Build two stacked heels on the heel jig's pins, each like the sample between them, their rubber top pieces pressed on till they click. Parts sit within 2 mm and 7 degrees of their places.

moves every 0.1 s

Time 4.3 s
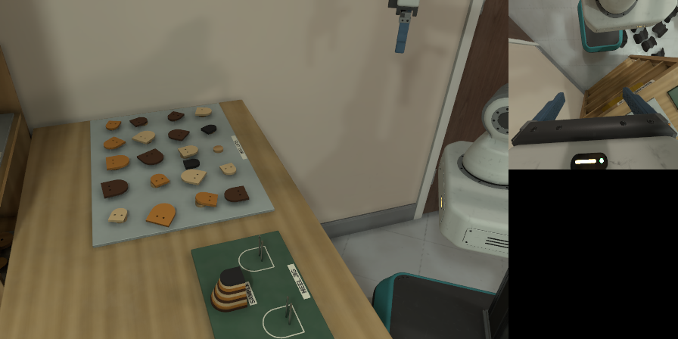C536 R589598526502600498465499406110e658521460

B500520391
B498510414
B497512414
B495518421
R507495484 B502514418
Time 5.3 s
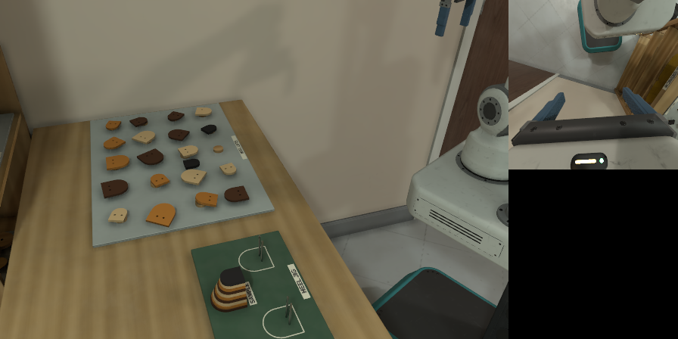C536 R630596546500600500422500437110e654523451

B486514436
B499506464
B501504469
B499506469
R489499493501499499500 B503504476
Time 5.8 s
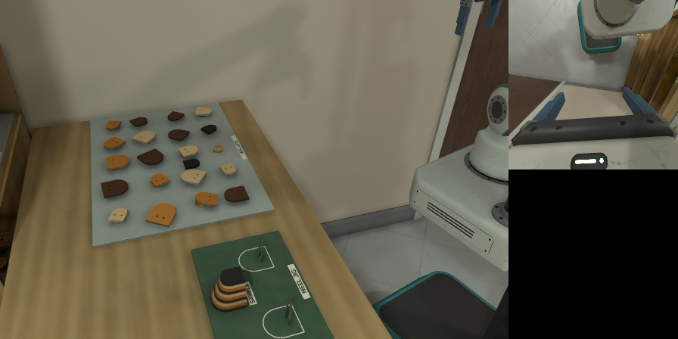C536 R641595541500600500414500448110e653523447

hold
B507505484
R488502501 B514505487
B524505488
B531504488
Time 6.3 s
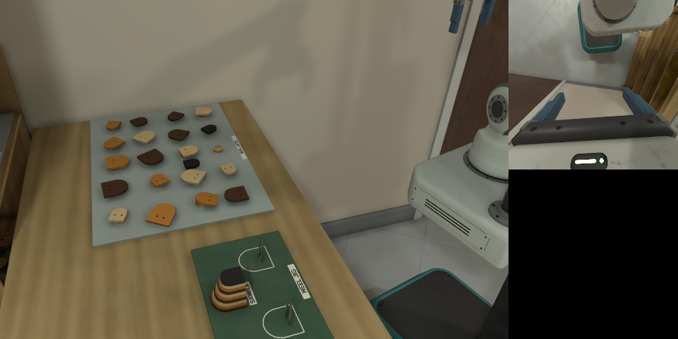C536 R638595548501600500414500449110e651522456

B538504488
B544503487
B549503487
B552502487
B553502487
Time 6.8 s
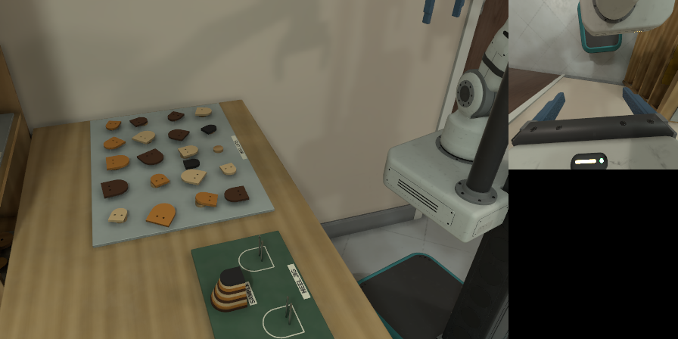C536 R626595568500600500414500449110e639522476

B553501487
B550501487
B546500487
B540500487
B533500487
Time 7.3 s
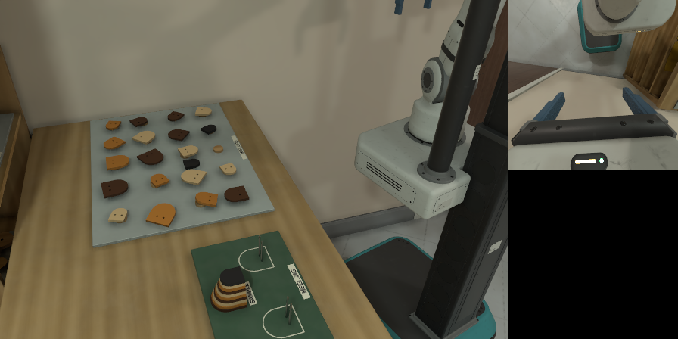C536 R612596589501600500414500449110e625521499

B524500487
B515500487
hold
B502499495
B502499505
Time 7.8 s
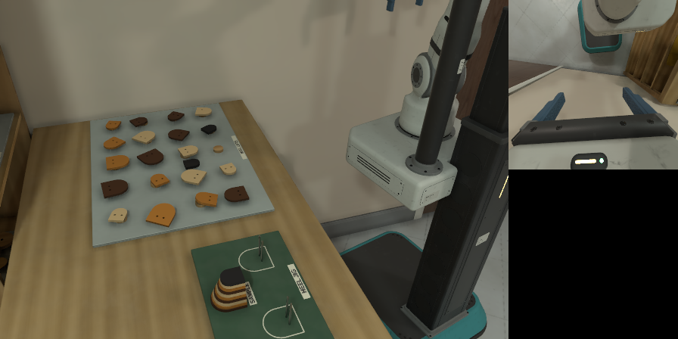C536 R610596595501600500414500450110e621521505

B504499517
B506499531
B509499545
B511499556
B512499565
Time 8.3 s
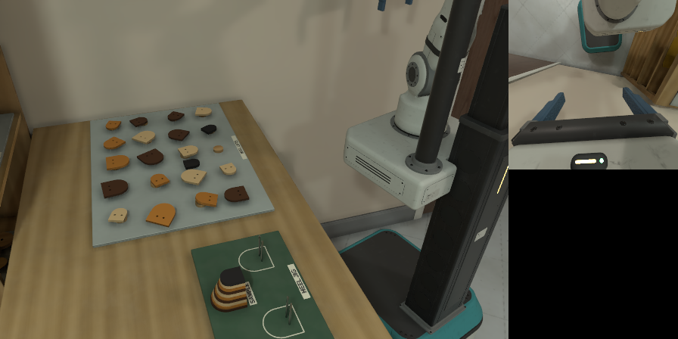C536 R601596597501600500418500443110e619521508

R500500500 B513499575
B515500586
R498500500 B516500593
B517499599
R501500499 B519500610
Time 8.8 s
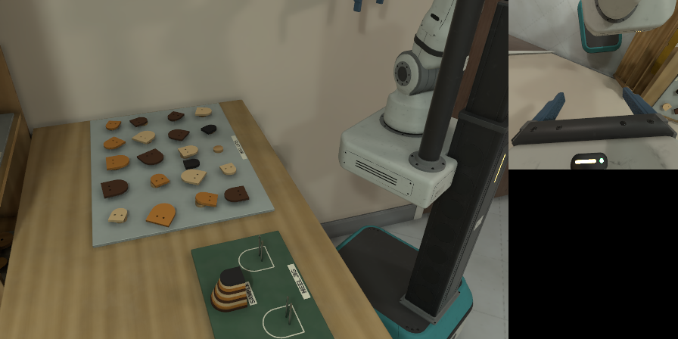C536 R581595597500600500431500428110e616521513

B520501617
B519499620
R504499501500499500500 B520501625
B522503628
R495501498 B520499624
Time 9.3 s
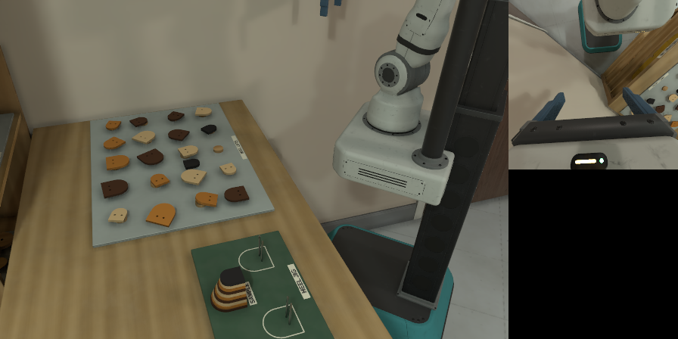C536 R550596587501600501456501410110e610521519

B519500625
R502499500 B523505621
B520501615
B518499613
B521505606
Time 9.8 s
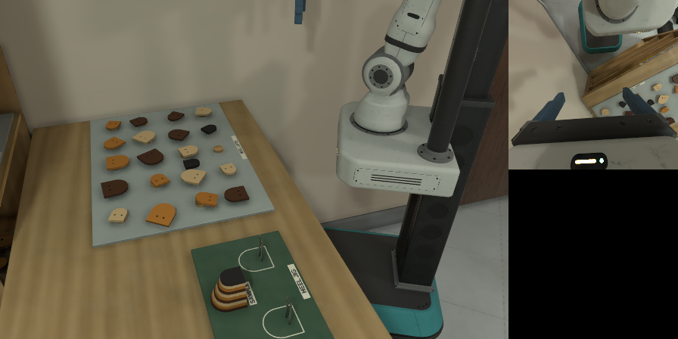C536 R529595571500600500487500401110e605521523

B519502598
B515498590
B515502587
B513503581
R498501499 B508499569
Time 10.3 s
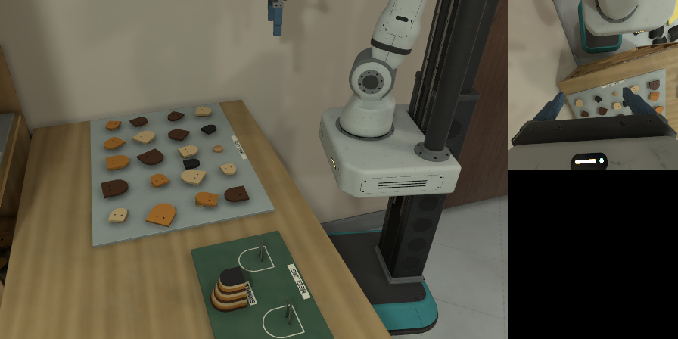C536 R510596548501600501512501401110e598521524

B509502560
R498500497500501500500 B508503550
B506501538
B505501530
B503502521
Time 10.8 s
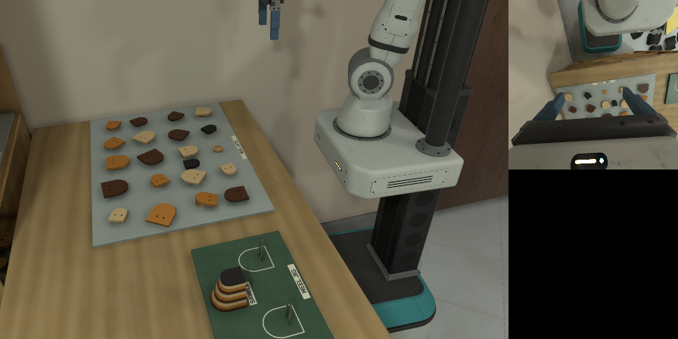C536 R506595540500600500523500403110e596521524

hold
R501500503
hold
hold
hold
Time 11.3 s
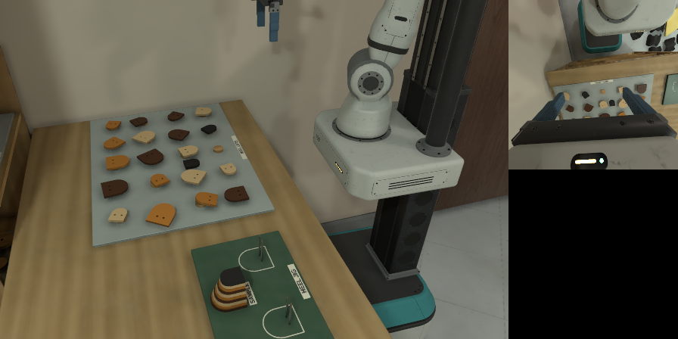C536 R506596538500600501525501403110e595521524

hold
hold
hold
hold
R490506492500501500468 B500500500
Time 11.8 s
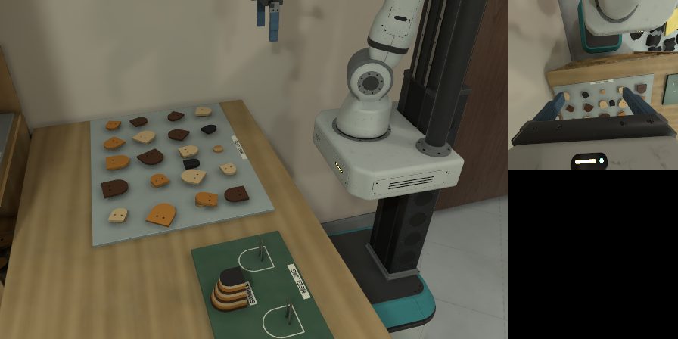C536 R505596538500600501525501403110e595521524

R477513484500504500500
R465520476500512500500
R458524471500520500500
R455526468500530500500
R453527468499539501500
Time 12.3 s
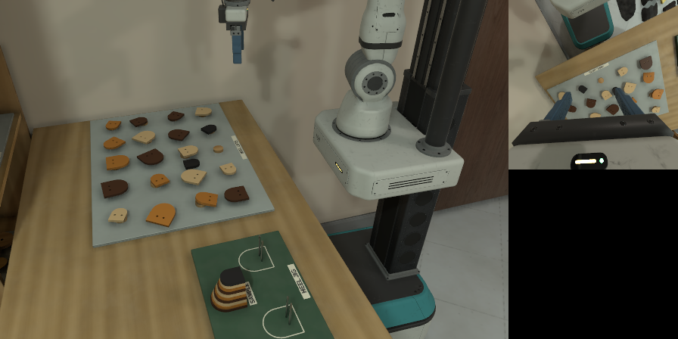C536 R485607524501600501489502401079e575519528

R454527468499543501500
R455526468499544501500
R455525468500545501500
R456525469500545501500
R456526469499544501500
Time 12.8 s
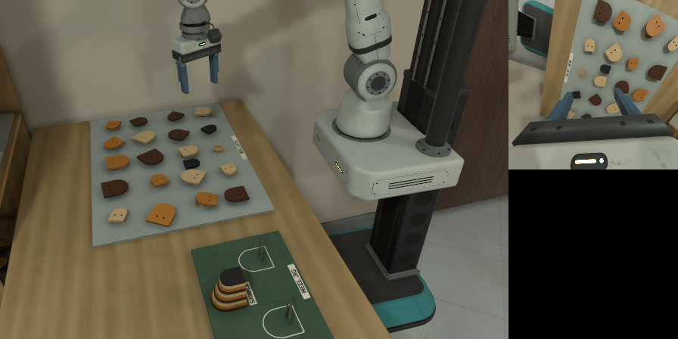C536 R461621507501600501420501440078e546523523

R455526469499544501500
R455526469500545501500
R456526470500545501500
R456527470499545501500
R456528470499545501500
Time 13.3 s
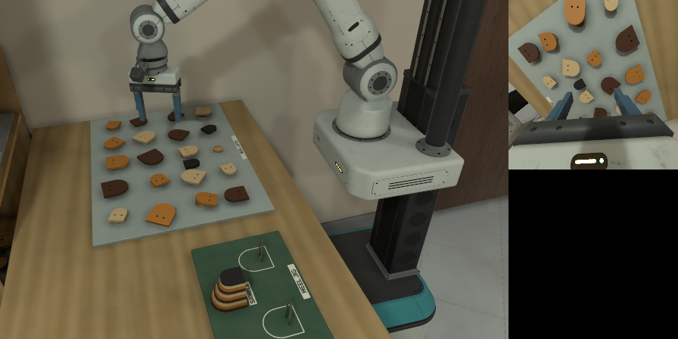C536 R438635490501600500402501518078e520535513

R457529470500544501500
R457530470500544501500
R457532470499542501500
R457536471499538501500
R461537474500528500500
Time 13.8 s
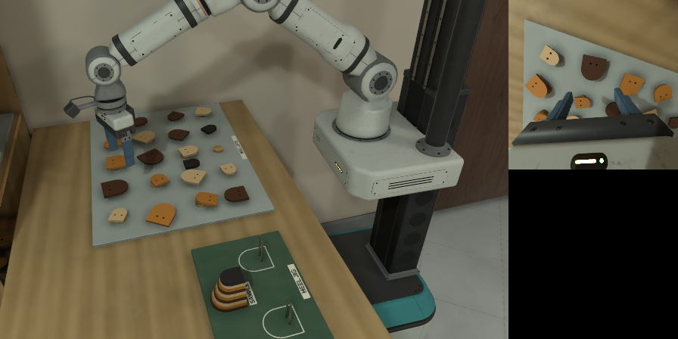C536 R415652474501600500440500580078e498557503

R468537478500517501500
R479531486500509501500
R489524493
R495513497
hold
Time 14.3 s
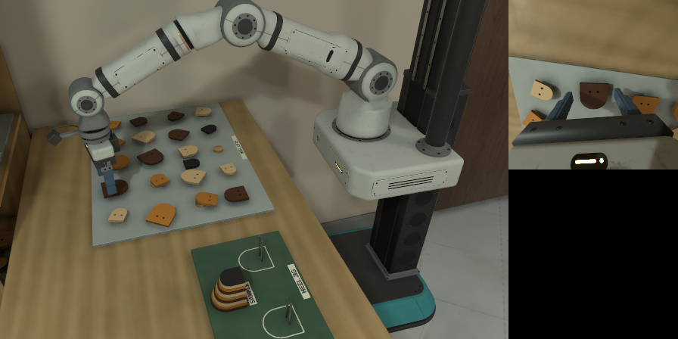C536 R407665469501600501449500586078e488574498

hold
hold
hold
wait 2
R501499501
hold
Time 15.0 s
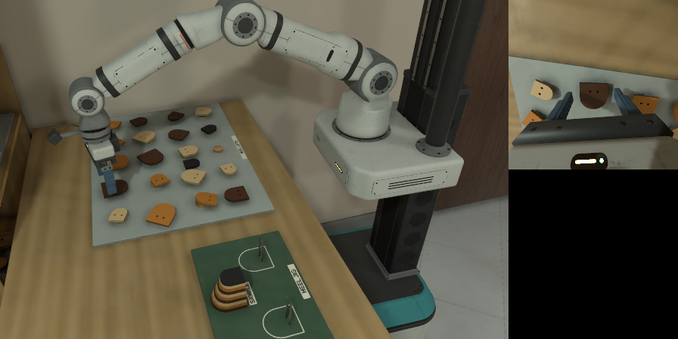C536 R407665469500600500449500586078e488574498

R501498501
hold
hold
hold
R502506501
R503511502
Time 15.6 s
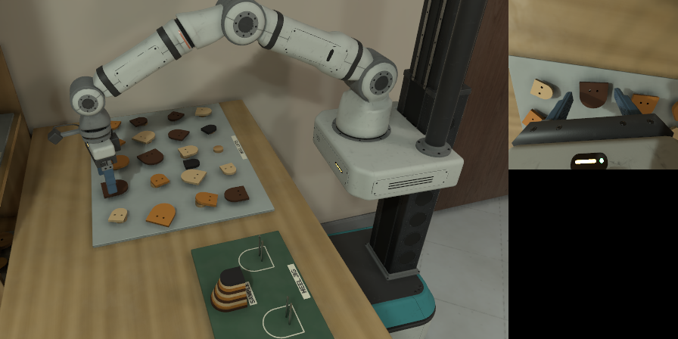C536 R407665469500600500449500586078e489574498

R502513502
R500510501
R500506500
hold
hold
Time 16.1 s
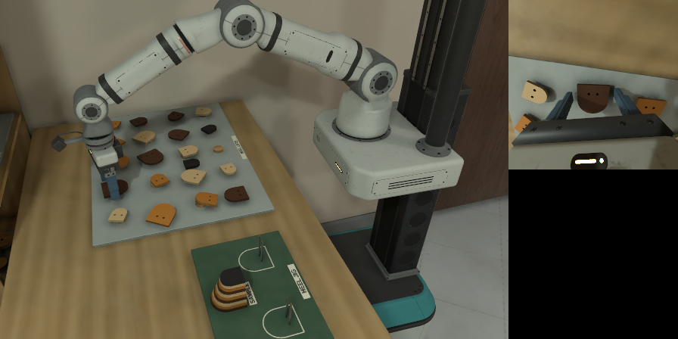C536 R408670470500600500449500586078e488575498

R501500500500500500471
hold
R500499500
hold
hold
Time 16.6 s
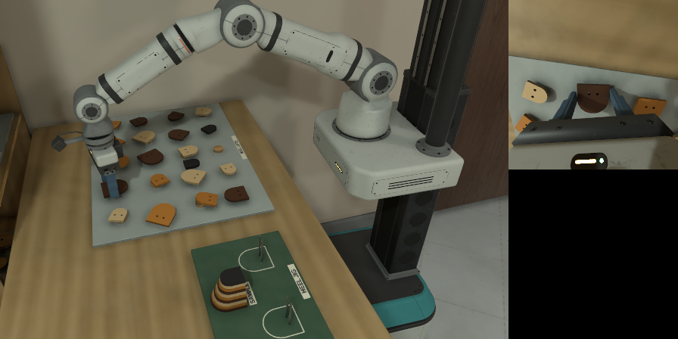C536 R408670469500600500449500586062e488575498

hold
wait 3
R501486500
R503471498
R511458490499496500500
R520455481500490500500
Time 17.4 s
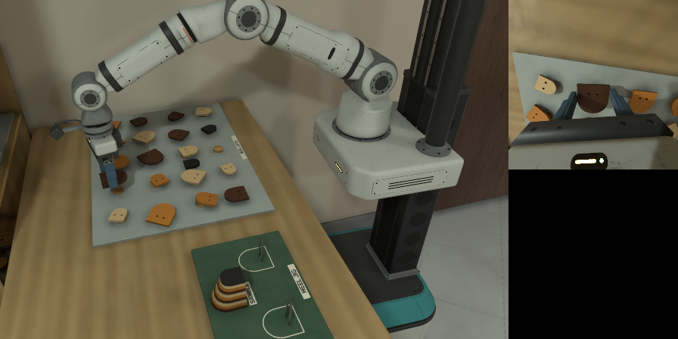C536 R410659468500600500447500585062e491569498

R532460471500480500500
R540469464500471500500
R544478461500464500500
R545486460500459499500
R545492459500457499500
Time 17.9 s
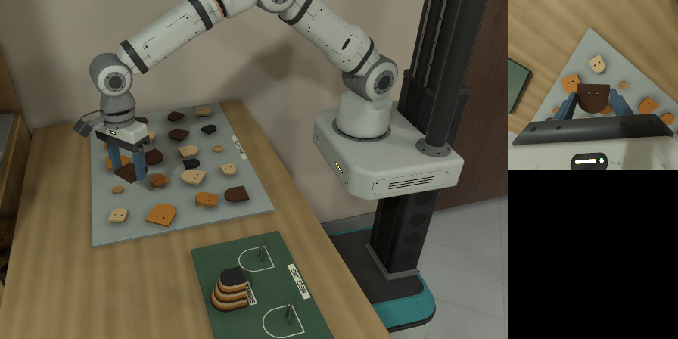C536 R430644449500600500410500544062e506554491

R546496459500457500500
R546497459500457500500
R546498459500457500500
R545500459500457499500
R546500460500457499500
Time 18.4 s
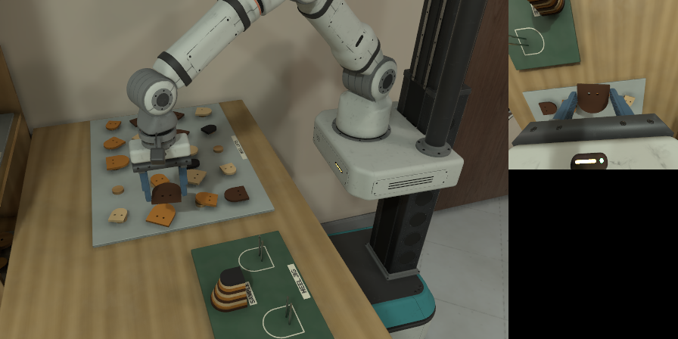C536 R455643427500600501406500466062e519548482

R546500459500457500500
R546500459499457500500
R545500459499457499500
R545499460500457499500
R546499460500457500500
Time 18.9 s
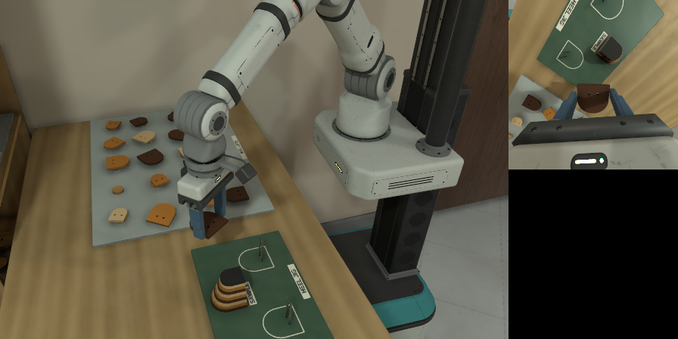C536 R479643406500600500460500408062e530547472

R546500459500458500500
R547500458500461500500
R547500457499466500500
R545500461499476500500
R539500466500485499500
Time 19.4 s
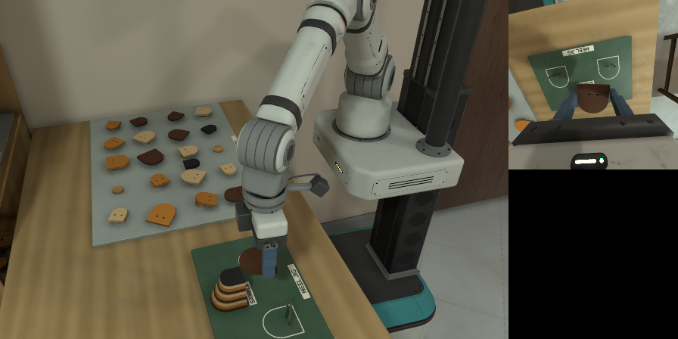C536 R504643384499600500524500403062e541551461

R530500473500493499500
R521500481
R511499491
hold
R500500500
